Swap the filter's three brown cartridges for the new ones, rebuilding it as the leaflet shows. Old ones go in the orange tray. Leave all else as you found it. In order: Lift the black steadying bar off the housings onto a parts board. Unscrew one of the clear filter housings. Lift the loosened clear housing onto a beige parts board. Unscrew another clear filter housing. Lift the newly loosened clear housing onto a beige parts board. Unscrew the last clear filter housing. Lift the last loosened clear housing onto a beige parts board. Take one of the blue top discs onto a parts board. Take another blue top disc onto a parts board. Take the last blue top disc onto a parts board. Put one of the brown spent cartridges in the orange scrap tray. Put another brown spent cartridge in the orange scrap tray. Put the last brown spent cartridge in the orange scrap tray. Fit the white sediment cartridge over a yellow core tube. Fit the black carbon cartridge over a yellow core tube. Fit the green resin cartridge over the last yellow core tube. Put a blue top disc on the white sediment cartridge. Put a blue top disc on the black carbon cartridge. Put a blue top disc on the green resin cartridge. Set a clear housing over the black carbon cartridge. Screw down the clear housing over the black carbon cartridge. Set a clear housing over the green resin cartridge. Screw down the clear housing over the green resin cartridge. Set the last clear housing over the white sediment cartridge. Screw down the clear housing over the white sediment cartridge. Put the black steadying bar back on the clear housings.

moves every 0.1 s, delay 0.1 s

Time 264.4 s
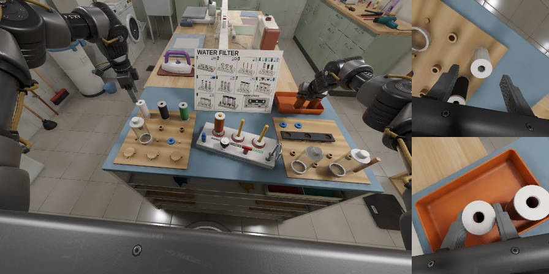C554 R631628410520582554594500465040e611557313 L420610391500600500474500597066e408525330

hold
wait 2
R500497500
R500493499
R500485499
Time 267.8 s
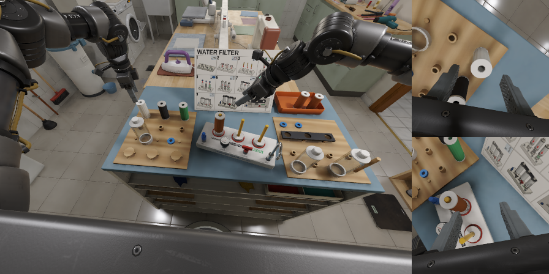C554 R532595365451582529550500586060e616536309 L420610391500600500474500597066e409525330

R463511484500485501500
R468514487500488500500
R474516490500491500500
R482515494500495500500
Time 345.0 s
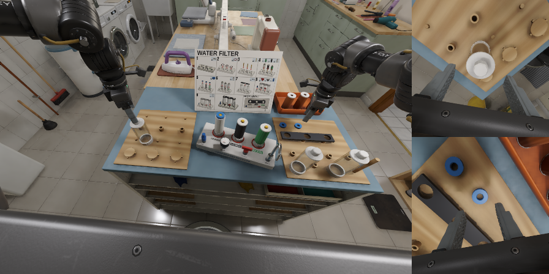C554 R618627372500600500551500586046e611541312 L431601353500600500541500409077e386514315

R499520500
R500520500
R500520500
R500519500500500500503
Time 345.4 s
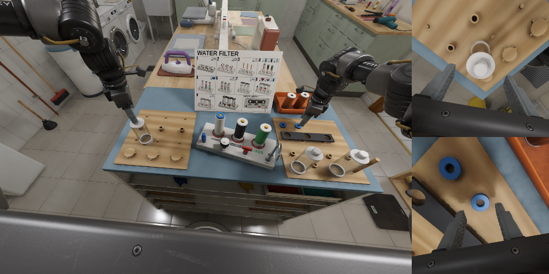C554 R618635372500600500551500586046e611546313 L431601353500600500541500409077e386514315

R500518500500500500503
R500515500500500500503
R500512500500500500496
R500507501
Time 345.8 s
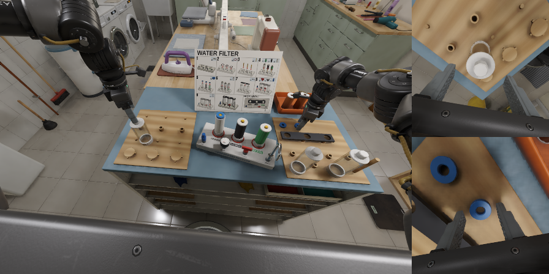C554 R618642372500600500551500586049e609551314 L431601353500600500541500409077e386514315

hold
R500501500
hold
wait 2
R500500500500500500460
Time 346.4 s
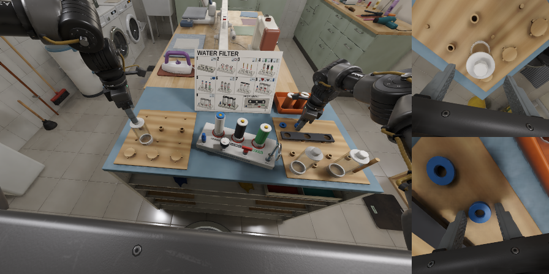C554 R618644372500600500551500586045e609552314 L431601353500600500541500409077e386514315

R500500500500500500460
R500500499500500500460
hold
hold
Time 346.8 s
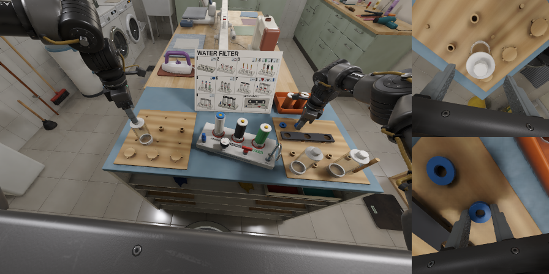C554 R618644372500600500551500586031e609552314 L431601353500600500541500409077e386514315

R500499500
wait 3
R500496500
R500491500
R500483500
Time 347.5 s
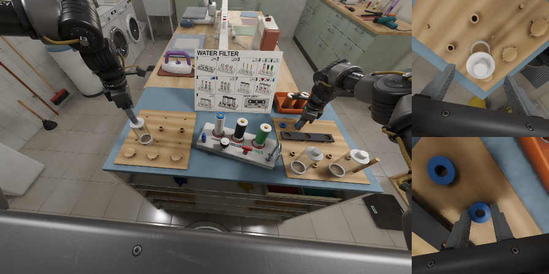C554 R618643372500600500551500586031e609552314 L431601353500600500541500409077e386514315

R499476500
R495468499
R489465498499499500500
R481464497
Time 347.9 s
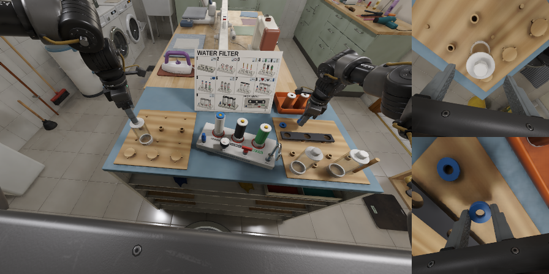C554 R618635372500600500551500586031e610546313 L431601353500600500541500409077e385514315

R472466496500498500500
R464467495500498500500 L499500500
R460468495500497500500
R458469494499497500500e490472499
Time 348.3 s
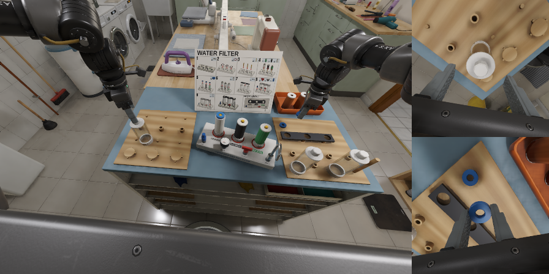C554 R608621371500600500549500587031e612535311 L431601353500600500541500409077e386514315

R458470494499497500500e488471499
R457470493499497500500e484470499
R457471493500497501500e483474500
R457476491500497501500e485478500
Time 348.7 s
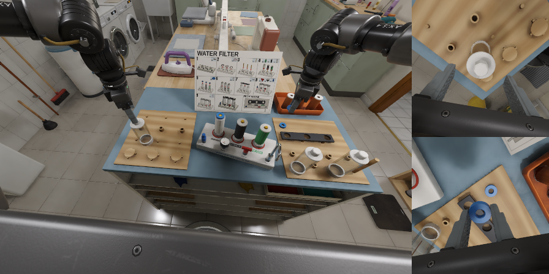C554 R591609369501600500545500589031e607525311 L431602353500600500541500409077e385514315

R456481489500497501500e484478500
R455489485500497500500e484483500
R453493481499497500500e485489501
R451496479499497500500
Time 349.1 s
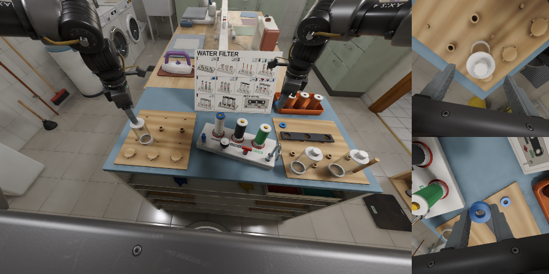C554 R573601365500600500541500591031e600516311 L431601353500600500541500409077e385514315

R452497478500497500500
R452499478500497501500
R454499479500497501500e480493504
R460502482500497501500e477490503
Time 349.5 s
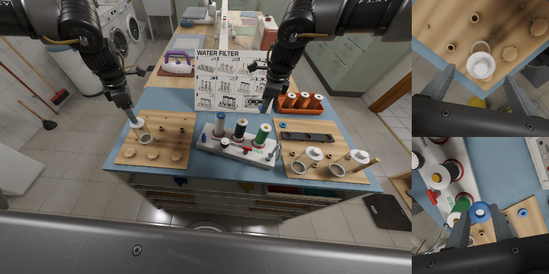C554 R554600356500600500538500593031e595514313 L431601353500600500541500409077e386514315

R466505485500498500500e479493503
R475507489
R482508492
R490507496
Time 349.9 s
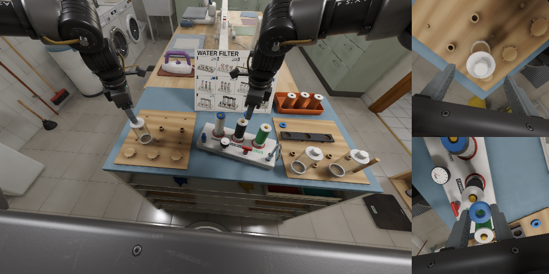C554 R540601350500600500535500594031e587512314 L431601353500600500541500409077e386514315

R494505497
hold
R499501499500499500500
hold
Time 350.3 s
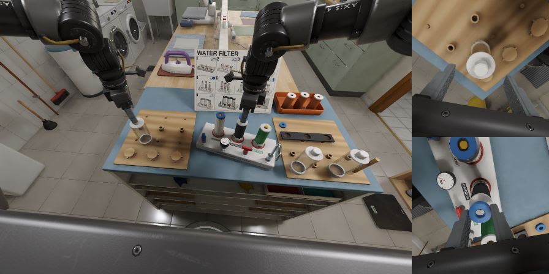C554 R537603349500600500535500594031e584513315 L431601353500600500541500409077e385514315

hold
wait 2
R500502501
R500503501
R501504501
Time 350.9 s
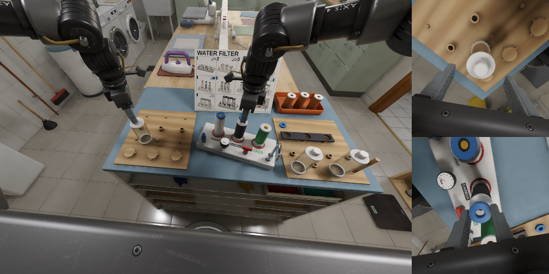C554 R537604349500600500534500594031e584513315 L431601353500600500541500409077e385514315

R501503501
R500503500
R499503500
R499504499
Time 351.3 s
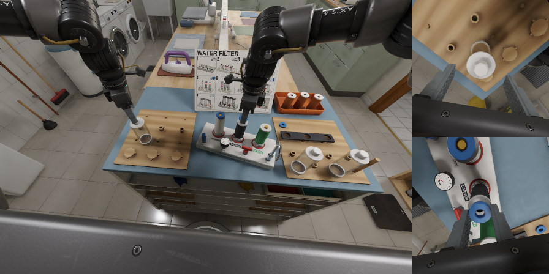C554 R537605350500600500534500594031e584514316 L431601353500600500541500409077e385514315

R500504500
R500504500
R500503500
R500503499
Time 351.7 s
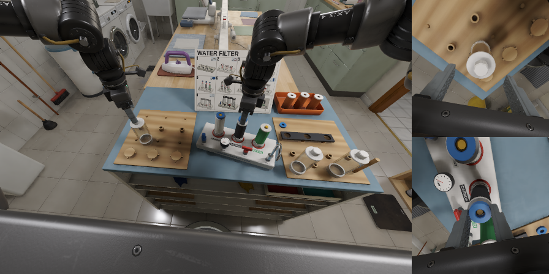C554 R537607350500600500534500594031e584515316 L431601353500600500541500409077e386514315

R500503499
hold
hold
hold
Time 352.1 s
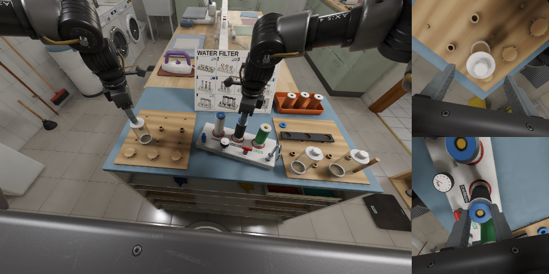C554 R537608349500600500534500594031e584516317 L431601353500600500541500409077e385514315

R500500500
R500501500
R500502500
hold
R500502500
hold
R500503500
R500504500
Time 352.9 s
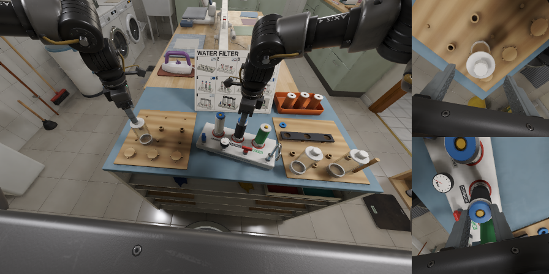C554 R537609350500600500534500594031e584516317 L431601353500600500541500409077e385514315

R500505500
R500506500
R500500501
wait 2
R500500499
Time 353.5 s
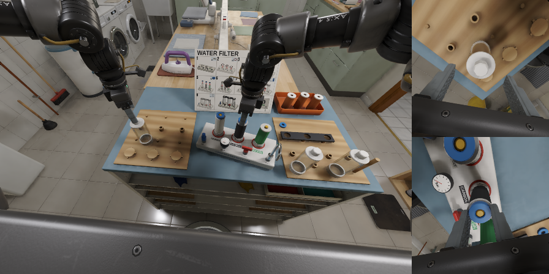C554 R537608350500600500534500594031e584516317 L431601353500600500541500409077e385514315

hold
hold
R500500500500500500515
hold
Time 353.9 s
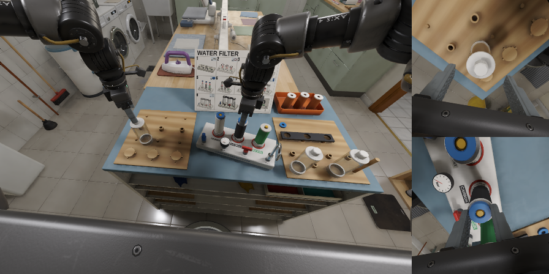C554 R537609350500600500534500594031e584516317 L431601353500600500541500409077e385514315

hold
hold
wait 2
R500497500
R501494500
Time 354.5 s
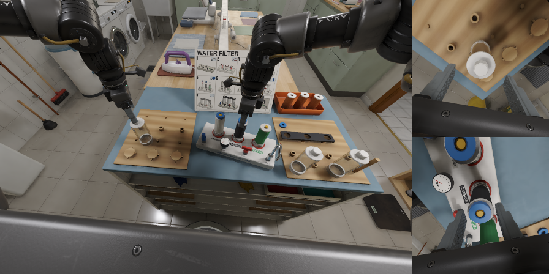C554 R537609350500600500534500594046e584516317 L431601353500600500541500409077e385514315

R502488501
R504484501
R511483505500501500500
R521486509500502500500
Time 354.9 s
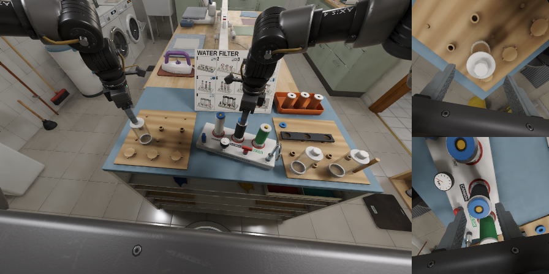C554 R537605350500600500534500594046e585514315 L431601353500600500541500409077e386514315

R532493514499503500500
R540498518499503500500
R546501521500503500500
R549502522500503500500
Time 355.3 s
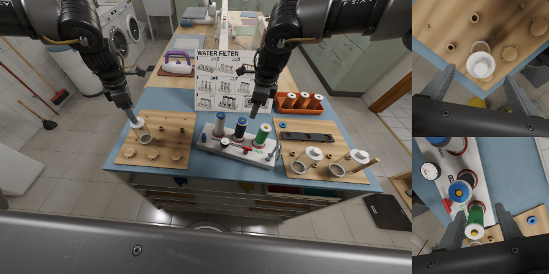C554 R549601355500600499537501593046e591512313 L431601353500600500541500409077e386514315

R549503522500503500500
R548505521500504500500
R546510519501504500500
R544516518501504500500
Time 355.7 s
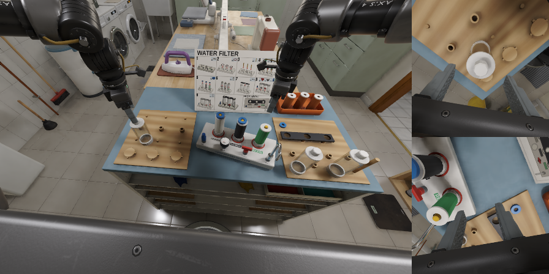C554 R568602363499600499541501591046e598515312 L431601353500600500541500409077e385514315

R542523516500504499500
R540529514500504499500
R537533512500504499500e510529505
R535535511501504500500e510532505
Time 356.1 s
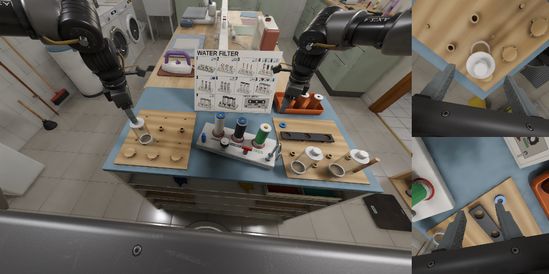C554 R585611370500600499546501589046e602522313 L431601353500600500541500409077e385514315

R530535509501503500500e508533505
R524536507501502500500e504532505
R514532504e501527504
R506528502500501500500
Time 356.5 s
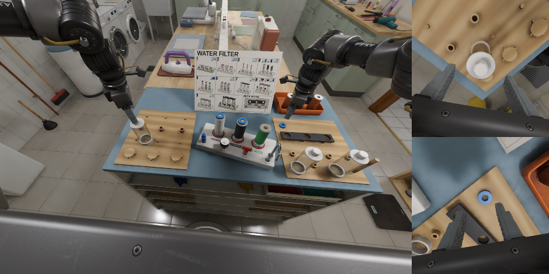C554 R597625373499600500550501587046e604535315 L431602353500600500541500409077e385514315

R502519501
R500513500
R500507500
hold
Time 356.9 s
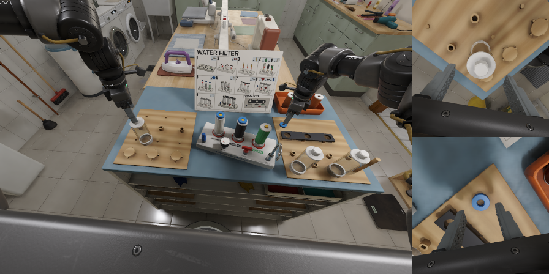C554 R599633374499600499551501586046e604541316 L431601353500600500541500409077e386514315

hold
hold
R500501499
R500503499500500499503
R501507499
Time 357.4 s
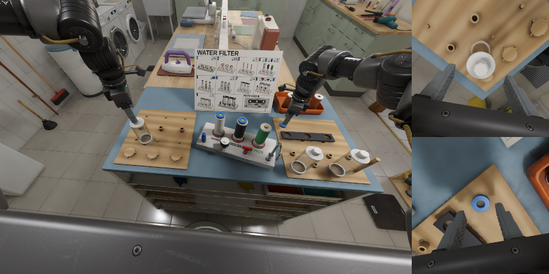C554 R599634374499600500551501586046e604541316 L431601353500600500541500409077e386514315

R501510500
R501513500501500500496e504513500
R501515499
R502514499
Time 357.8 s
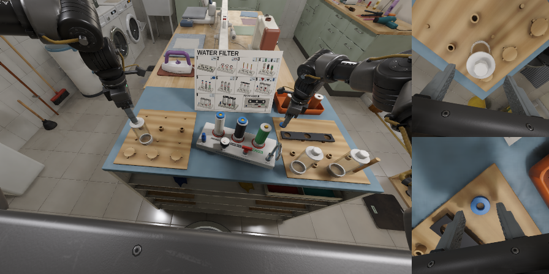C554 R599638374500600500551500586049e604545316 L431601353500600500541500409077e386514315

R501512499
R500508500
R499506499
hold
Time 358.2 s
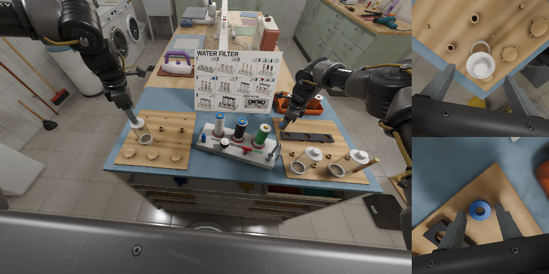C554 R599643373500600500551500586045e604549316 L431602353500600500541500409077e385514315

hold
hold
R500500500500500500460
R500500500500500500460
R500500500500500500460
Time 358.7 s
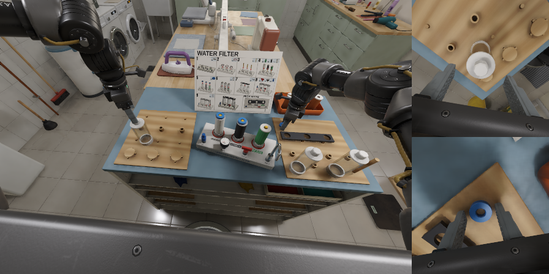C554 R599644373500600500551500586045e604549316 L431602353500600500541500409077e385514315

R500499500500500500460
R500499500500500500468
hold
R500500500
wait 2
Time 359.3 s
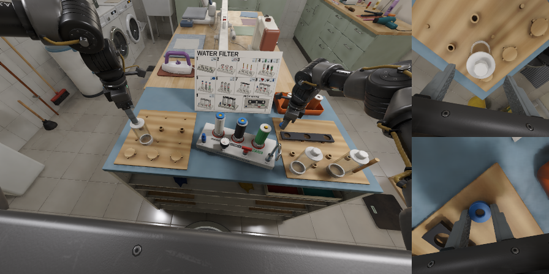C554 R599644373500600500551500586031e604549316 L431602353500600500541500409077e385514315

hold
R500496499
R500491499
R501482500
R500474499
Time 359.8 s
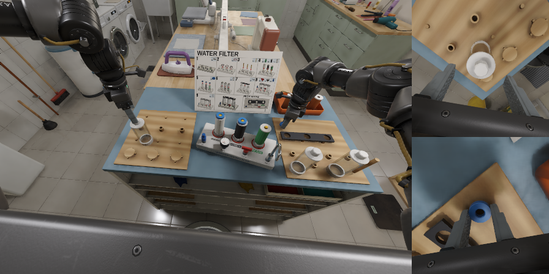C554 R599642373500600500551500586031e605548316 L431602353500600500541500409077e385514315

R497466497
R493462494500499500500
R488459490500498500500
R483457486500497500500
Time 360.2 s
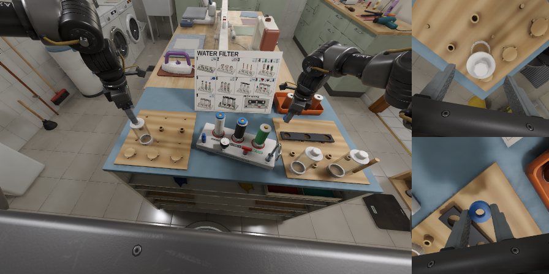C554 R598628372500600501550499587031e607540314 L431602353500600500541500409077e385514315

R480455483499497500500
R476455481499496500500e502463489
R473459479499496500500e500464489
R470465477499495500500e498466489
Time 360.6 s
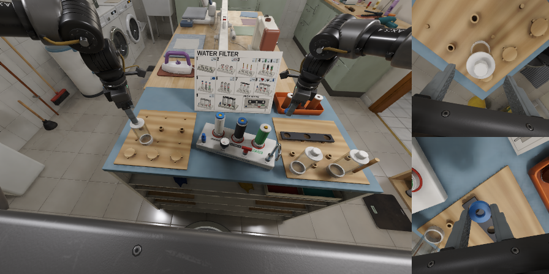C554 R589611365501600501546499589031e610527310 L431602353500600500541500409077e385514315

R467474474499495500500e497471490
R464482471499495500500e496478492
R462490469499495500500e497487495
R460495469499495501500e496492499
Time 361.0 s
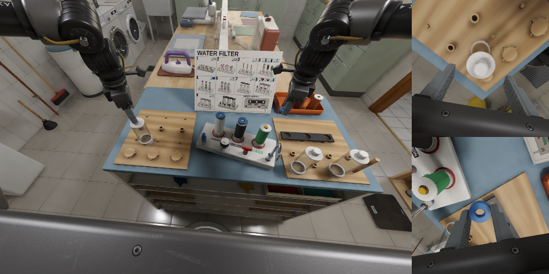C554 R576601355501600501540499592031e609515306 L431601353500600500541500409077e386514315

R462500471500496501500
R468504475500497501500
R476508481
R483509487499499500500
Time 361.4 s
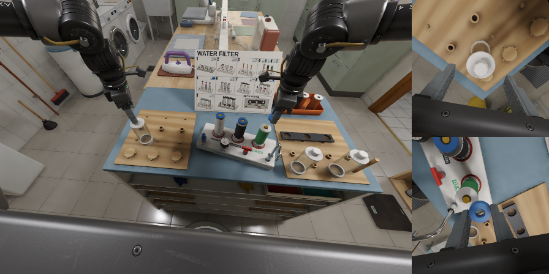C554 R562601344500600501535499594031e608513306 L431602353500600500541500409077e386514315

R490508492
R494505495
R497503497
R499501499
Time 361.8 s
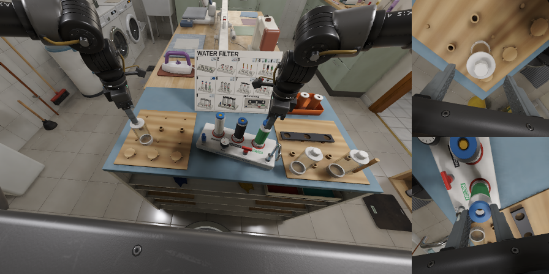C554 R558604341501600500534499594031e606515308 L431602353500600500541500409077e385514315

hold
hold
R500501500
R501502501
R502504501
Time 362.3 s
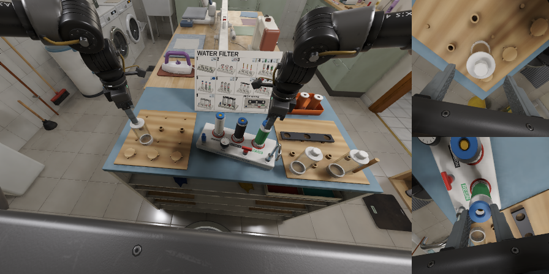C554 R558604341501600500535500594031e605515308 L431602353500600500541500409077e385514315

R502504501
R501505500
R500504500
R500504500
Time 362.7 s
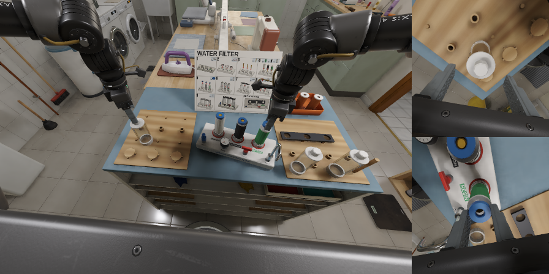C554 R559606342501600500535500594031e606516309 L431602353500600500541500409077e385514315

R500504500
R500504500
R500504500
R500503500
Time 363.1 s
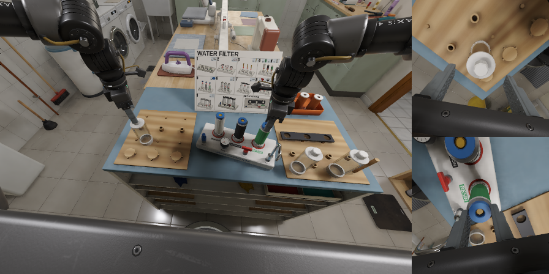C554 R559608342501600500535499594031e606517309 L431602353500600500541500409077e385514315

hold
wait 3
R500501500
R500502500
R500502500
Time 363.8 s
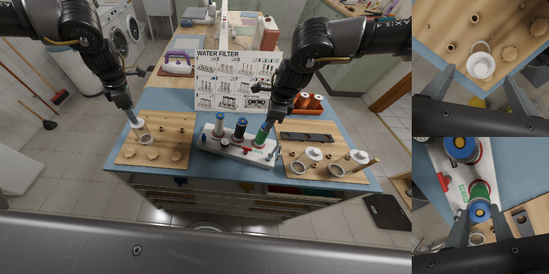C554 R559609342501600500535500594031e606518309 L431602353500600500541500409077e385514315

R500503499
hold
R501504499
R501505500
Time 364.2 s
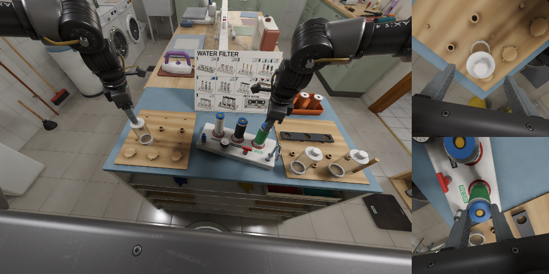C554 R559609342501600501535499594031e606518310 L431602353500600500541500409077e386514315

R501506500
R500500500500500500500
hold
hold
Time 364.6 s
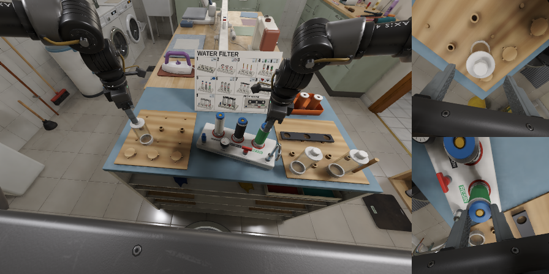C554 R559609342500600501535499594031e606518310 L431602353500600500541500409077e386514315

hold
hold
hold
R500500499500500500515
hold
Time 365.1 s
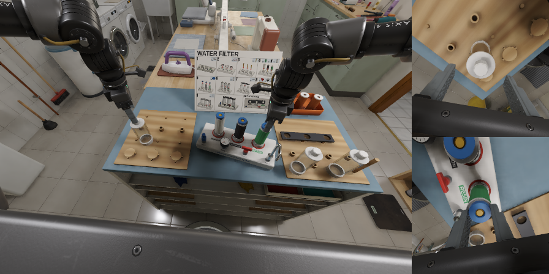C554 R559609342500600501535499594031e606518309 L431602353500600500541500409077e385514315

hold
R501500500
hold
hold
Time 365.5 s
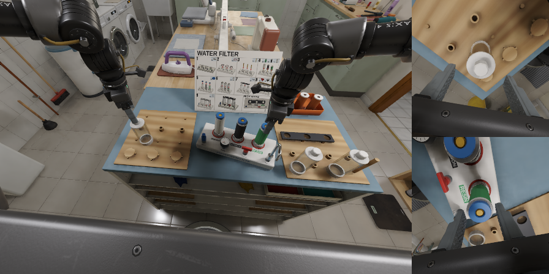C554 R559609342500600501535499594046e606518309 L431602353500600500541500409077e385514315

hold
R500497500
R500493500
R499486500
R500481500500500500504
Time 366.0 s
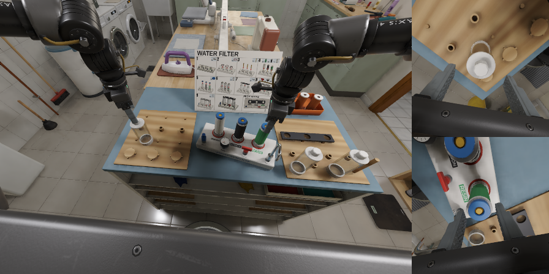C554 R559607342500600501535499594046e606517309 L431602353500600500541500409077e385514315

R505479498e502481490
R513480495500500500509e506477486
R523484491500501500500e515482482
R532489487499501500504e525491480
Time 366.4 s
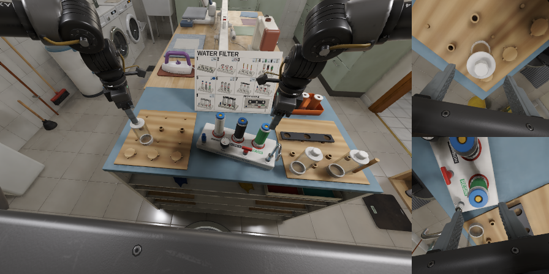C554 R562599341500600501535499594055e607511305 L431602353500600500541500409077e386514315

R541495484499501500500e532498476
R546497483500501500505
R547499482500501500500
R547498482500501500504
